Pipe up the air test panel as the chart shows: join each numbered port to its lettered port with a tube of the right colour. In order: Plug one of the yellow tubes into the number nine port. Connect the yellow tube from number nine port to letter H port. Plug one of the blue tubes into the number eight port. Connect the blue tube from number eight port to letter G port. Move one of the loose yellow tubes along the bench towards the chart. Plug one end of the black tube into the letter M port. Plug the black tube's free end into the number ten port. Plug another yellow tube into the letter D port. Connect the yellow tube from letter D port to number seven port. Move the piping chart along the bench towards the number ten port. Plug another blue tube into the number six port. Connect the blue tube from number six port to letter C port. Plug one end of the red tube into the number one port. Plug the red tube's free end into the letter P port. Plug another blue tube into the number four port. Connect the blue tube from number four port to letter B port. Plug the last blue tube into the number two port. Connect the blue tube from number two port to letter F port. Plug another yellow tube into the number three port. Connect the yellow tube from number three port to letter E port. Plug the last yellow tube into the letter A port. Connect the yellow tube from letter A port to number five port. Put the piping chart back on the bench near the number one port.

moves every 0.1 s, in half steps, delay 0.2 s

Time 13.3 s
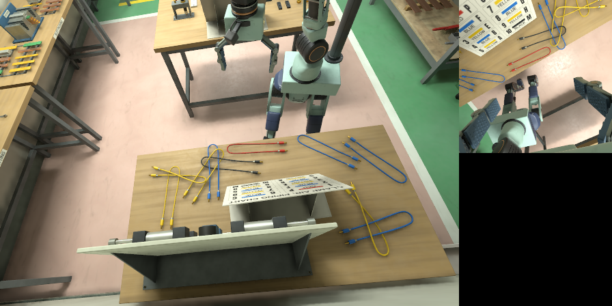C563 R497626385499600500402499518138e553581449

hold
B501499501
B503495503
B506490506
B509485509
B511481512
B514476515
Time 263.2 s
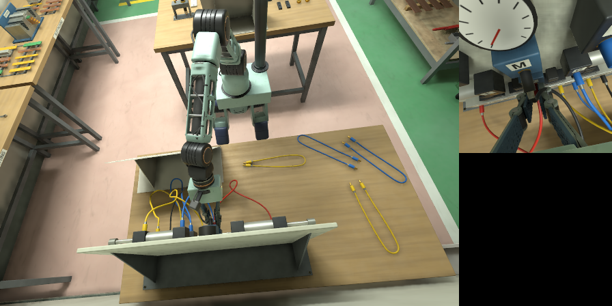C563 R463690278504586448400499492013e474596393

R502502499504498499513
hold
hold
hold
R496502495
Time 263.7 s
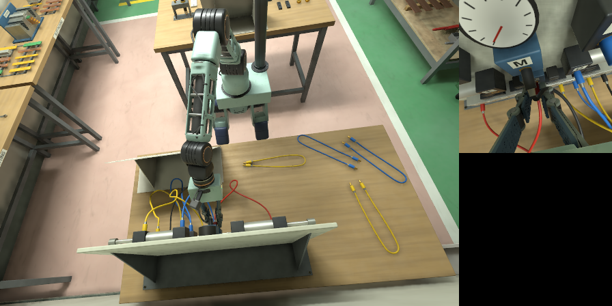C563 R463690279504586449400499491023e474595394

R501488508
R510474522502496499500
R533464535503492501500
R557462544502490506500
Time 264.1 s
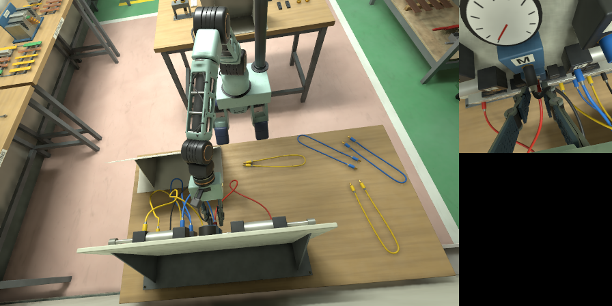C563 R464688281504586450400500491026e474595395

R581464551501488508500
R594468552498486507500
R595498550497482503500
R596524539493478498500
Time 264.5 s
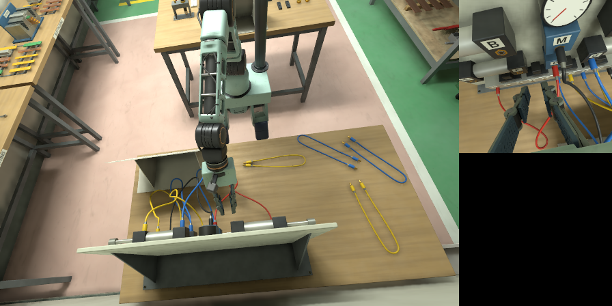C563 R477682291505587451402496483026e479589404

R596536535492474496500
R597536536492474496500
R598534538494476496500
R598534540499476496500
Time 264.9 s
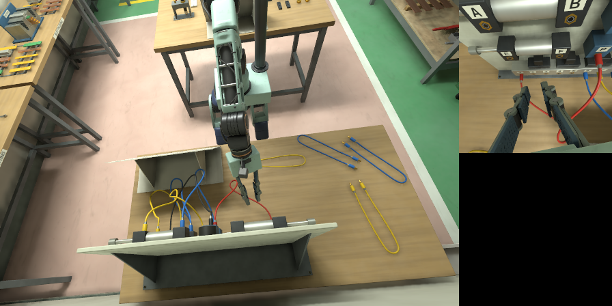C563 R498687299514584448406495467026e482585412

R598532540499478498500
R596530541501480497500
R599528542502478499500
R596528541502478499500
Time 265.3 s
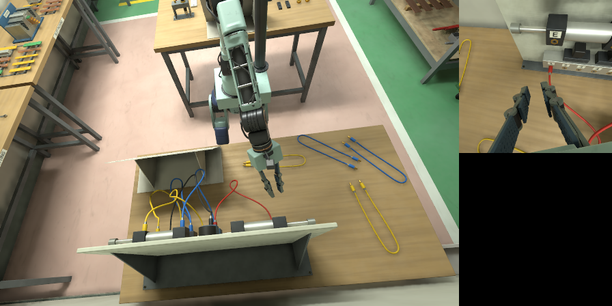C563 R520694308524583449413496452026e484585413

R596532541501478497500
R597534543501476497500
R595534542503476497500
R595534542503474497500
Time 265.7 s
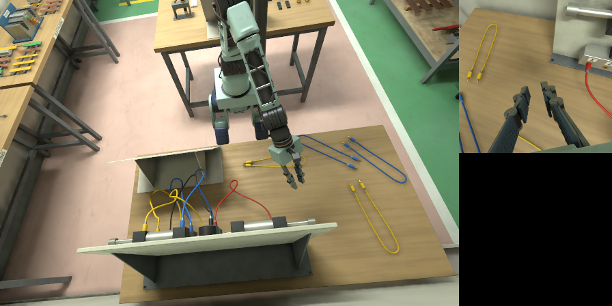C563 R541701317533583455422497438026e488586410

R594534540503476497500
R596532541504480499500
R599528542502484499500
R599524542503488501500
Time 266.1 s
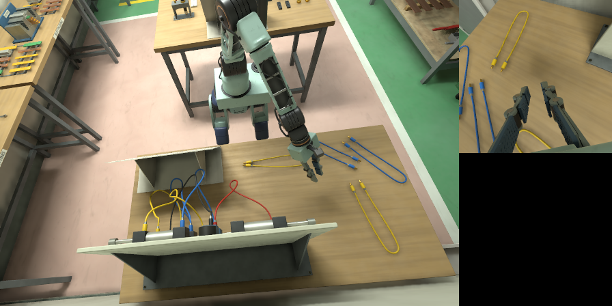C563 R562708326541583463434500425026e492590403

R596518541503490503500
R599518542503492503500
R594520540501496504500
R589526537501496504500
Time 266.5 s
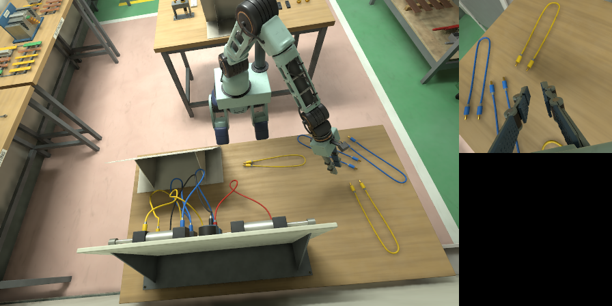C563 R584713335543585469441500419026e505594401

R576532531503496503500
R559540524503496503500
R537542515
R522540509501498502500
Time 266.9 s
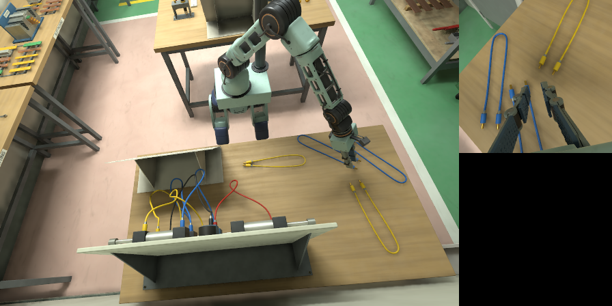C563 R601719343541587472444501417026e521599404

R508524504
hold
hold
hold
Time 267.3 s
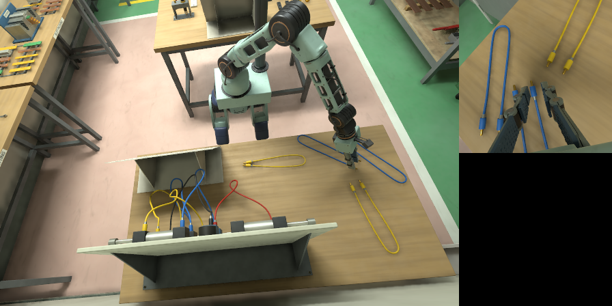C563 R606726345540588473445500417026e528604403

hold
R504514505499502498500
R507528508499502496500
R507534508
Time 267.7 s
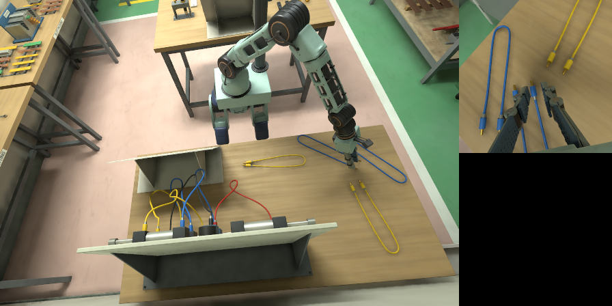C563 R606726345541587473444500417026e528604403

R504532505497500499500
R501526504
R501522502
hold
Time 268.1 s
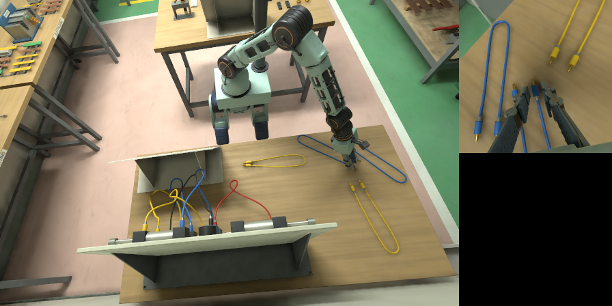C563 R607733346542586472444500417026e531607401

R500502500
hold
hold
R500500500500500500474
hold
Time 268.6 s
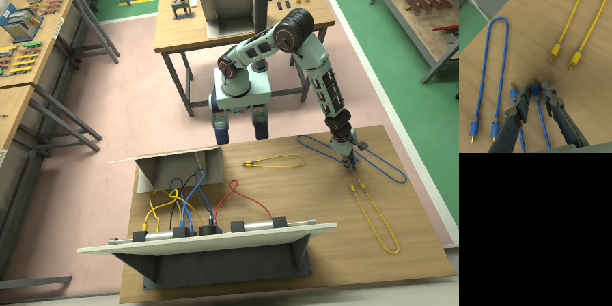C563 R607735346542586472444500417026e532608400

hold
hold
hold
hold
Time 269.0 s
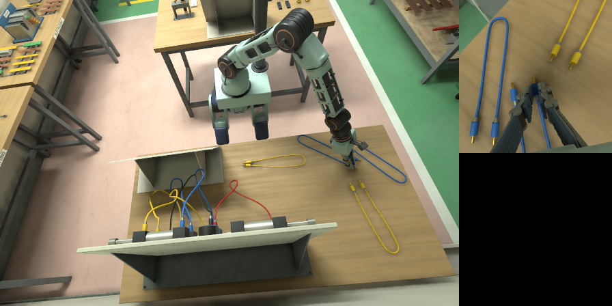C563 R607735346542586472444500417013e532608400

R500496500
R500474500
R500448500
R499424498
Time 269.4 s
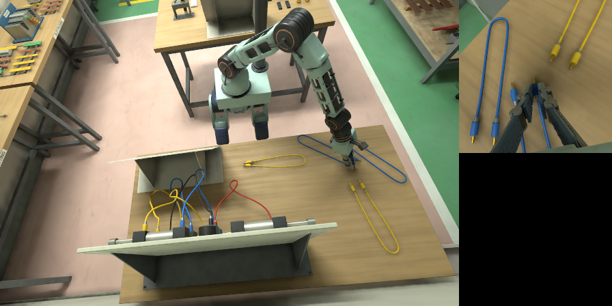C563 R607734346542586472444500417013e532608400

R499410496500502500500e480458545
R498398494500504500500
R498396494500506500500
R492396490501510502500
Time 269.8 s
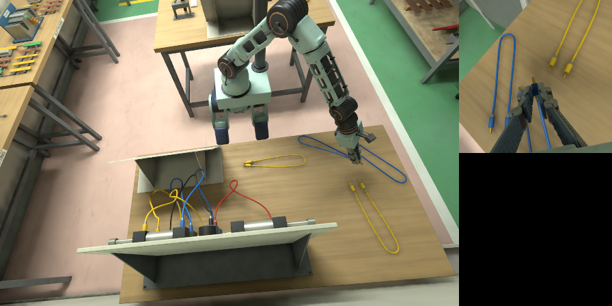C563 R607717346542586471443500418013e527601407

R491398486501512502500
R487398481500516500500
R481400475500522500500
R464412468499528503500
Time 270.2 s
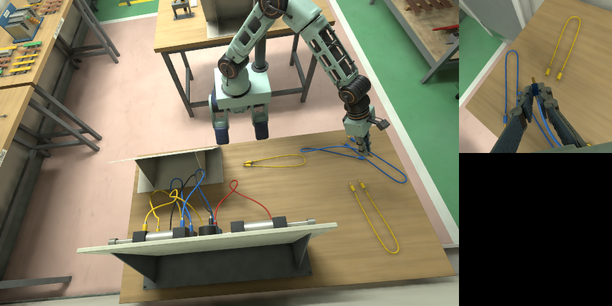C563 R605694344539586468437500422013e522593417

R442424461497532503500
R424448456496532506500
R410464455494534508500
R407482456494534508500
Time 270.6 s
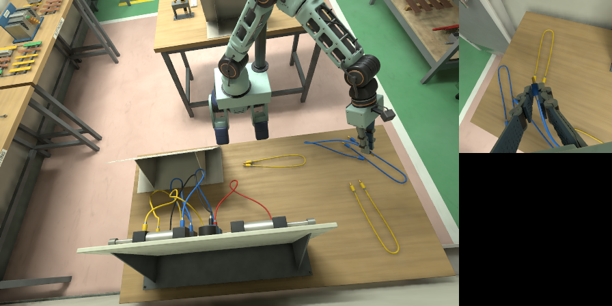C563 R595676336531586460422499438013e517588424

R405494457496532508500
R398504457497530510500
R398508457497530510500
R402512460497528510500
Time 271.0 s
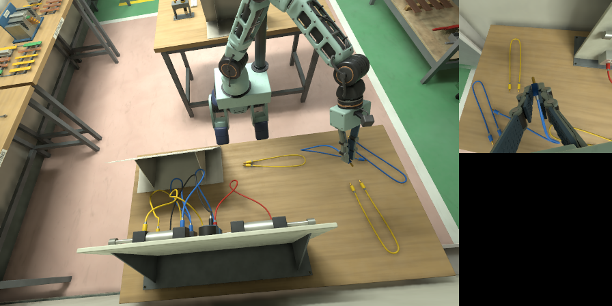C563 R574672327515586452409493458013e513586427

R402516462498524511500
R404520461498522511500
R404524459498520511500
R404528459499518511500e515510482
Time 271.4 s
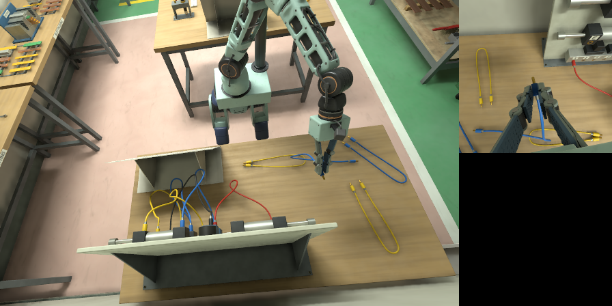C563 R553675318499586449404485477013e512586426

R407532462499514509500e514512480
R410538465499510509500
R407544464498508511500
R412548465498504511500
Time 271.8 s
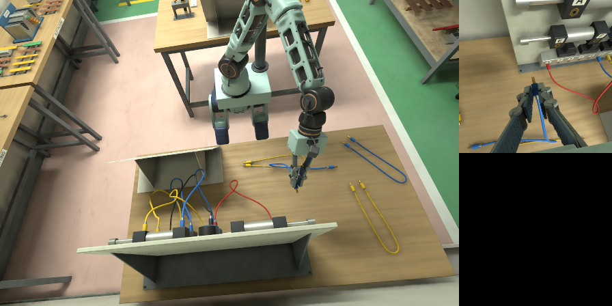C563 R532682309487585449403478489013e515588422

R417550467499500511500
R417554467499498509500
R417558467499500509500
R417562467499500511500
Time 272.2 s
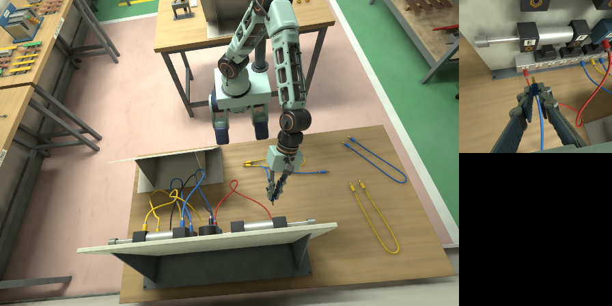C563 R513693301479583448405470491013e517592414

R421566468498500511500
R433566470497498510500
R438568473499498509500
R447562474
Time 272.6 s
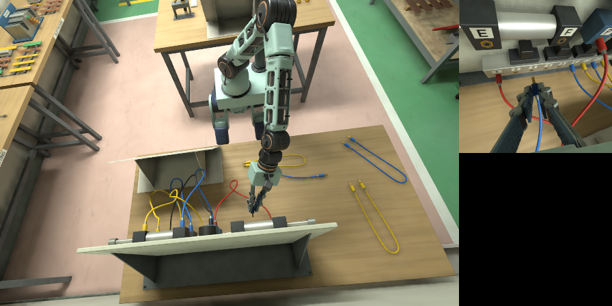C563 R495707294473581447407463492013e518598403

R456550475499500503500
R461542479
R471530483
R484516491500500500500
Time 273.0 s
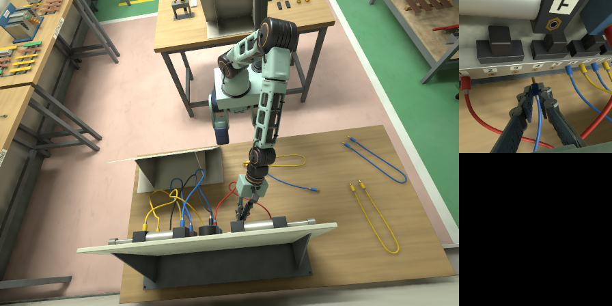C563 R484719288470579447409460491013e519606392

hold
R502500499
R500500500
hold
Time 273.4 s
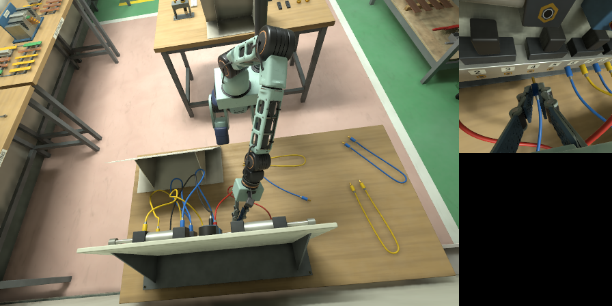C563 R481722287470579447409460491013e517609387

hold
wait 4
R501500489498498501500
R501500478498496501500
R501502478498496501500
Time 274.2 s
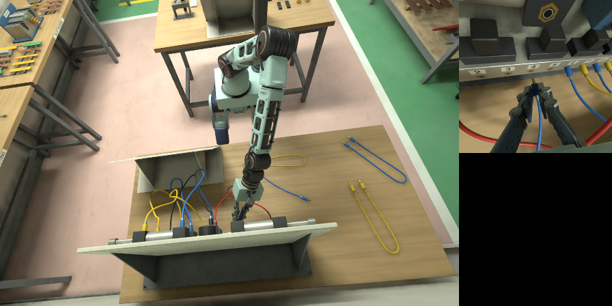C563 R481722287470579447409460491013e517609387

R501502485
R502500489
R504498482
R505498473
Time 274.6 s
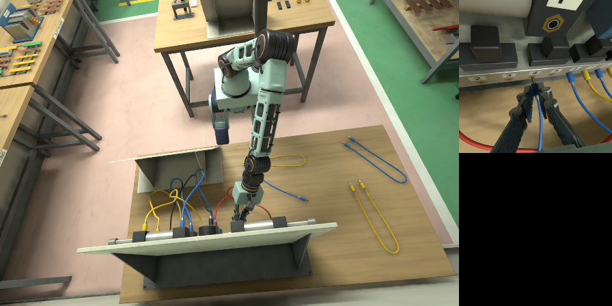C563 R481723283470579446409459490013e516610385

R509496463
R510492454493496498500
R510492454
R510492461
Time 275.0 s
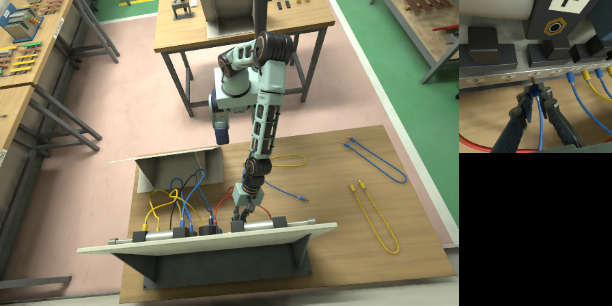C563 R481723282470580447409459490012e515611384

R507496472
R505500484
R502502495
R501504497
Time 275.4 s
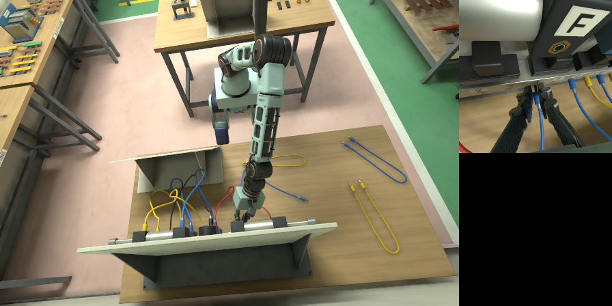C563 R482722279470580448409459490013e514612383

R502502499
hold
hold
R500500500500500500500
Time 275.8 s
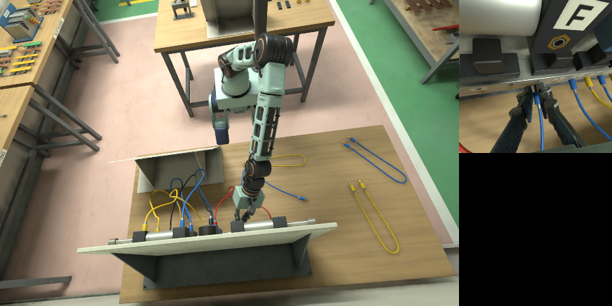C563 R482722279471579445409459490013e515612384

R499500504
R498500511
R498500518
R498500513
hold
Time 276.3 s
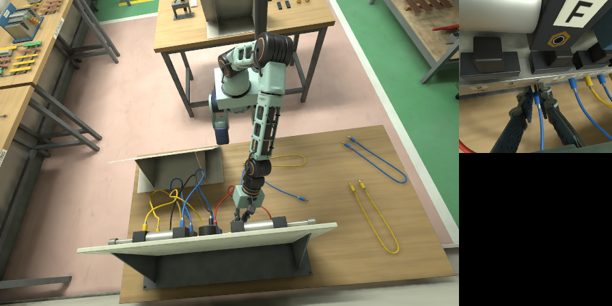C563 R482722280471578445409459490013e516611384

hold
R500500500
R501500504
R505504520502504493500
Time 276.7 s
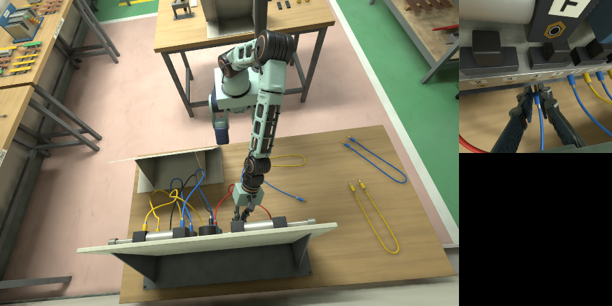C563 R481722282471578445409459490013e516611385

R512508534503506484500
R515512533503508478500
R522516522503510472500
R526520514504512467500
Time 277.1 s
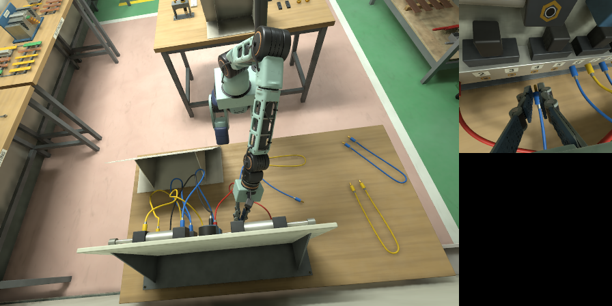C563 R483724287475581447406466492013e514608386

R527520510504512467500
R525528506502510470500
R521536506502508474500
R514536504500506481500
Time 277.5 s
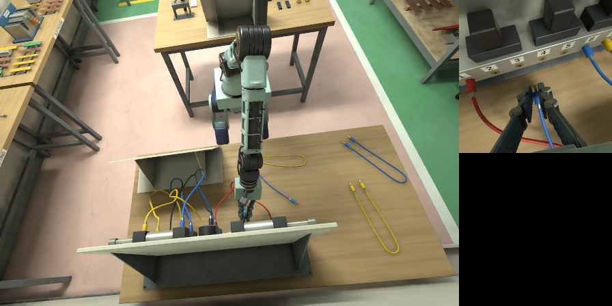C563 R488728290490586450401488501013e501604385

R508528504
R503516503
hold
R500502500
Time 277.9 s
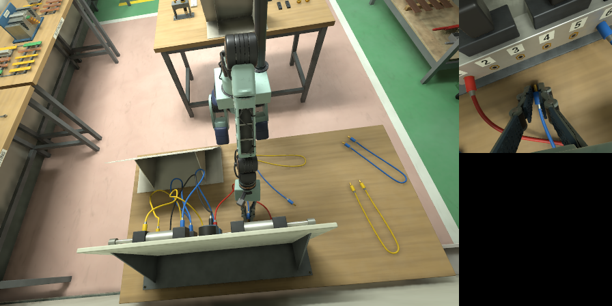C563 R491735290497587450400499504013e493606381

hold
hold
hold
hold
R500502500
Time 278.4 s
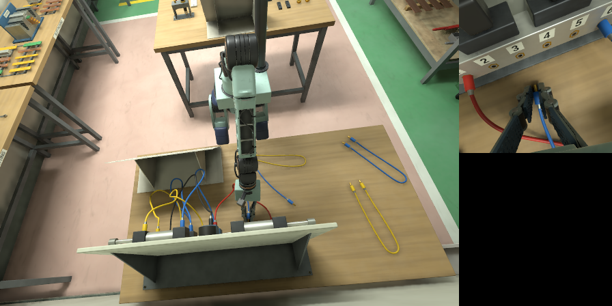C563 R491735290497587450400499504013e493607381

hold
hold
R500502500499500498511
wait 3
R501500504
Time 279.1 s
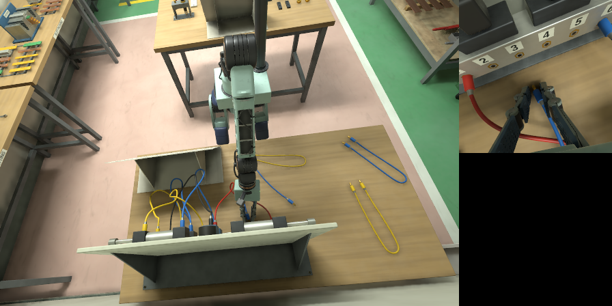C563 R491735290498587450400500504024e492607381

R501500516
R501498527
R500498519
R500500506
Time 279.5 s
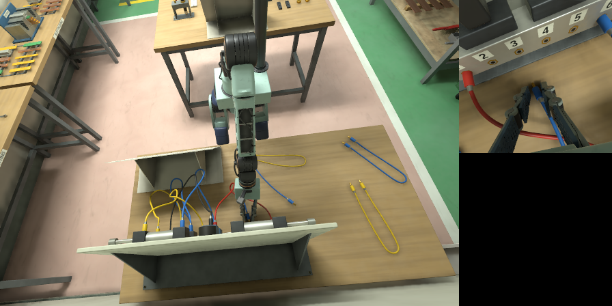C563 R491735293498587450400500504024e493606381

hold
hold
hold
R499498496513498500500
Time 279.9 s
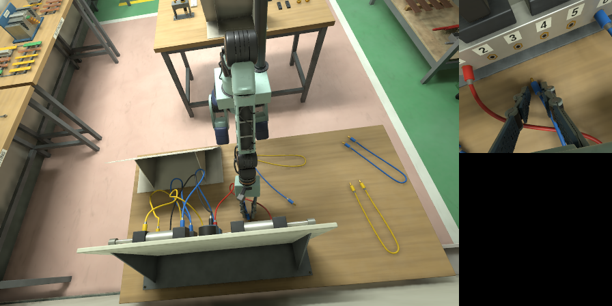C563 R491735294498587450400500504024e493605382

R498498494525496500500
R495496491532496500500
R497496492532496500500
R497496492531494498500
